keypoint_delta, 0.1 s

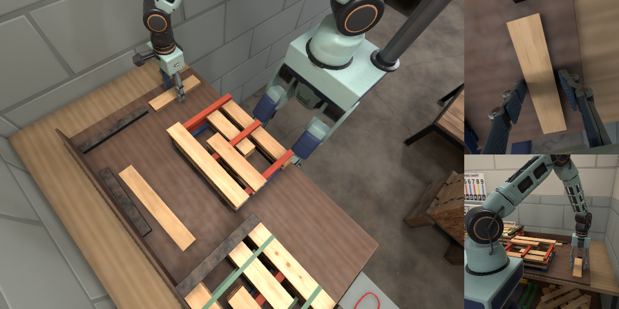R -149 677 556, 1 100 0, -69 1 72, 59. Base. Camera 1535, 8 91 42, 100 -8 0

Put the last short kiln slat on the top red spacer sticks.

R500502500500500500500500500 B500500500
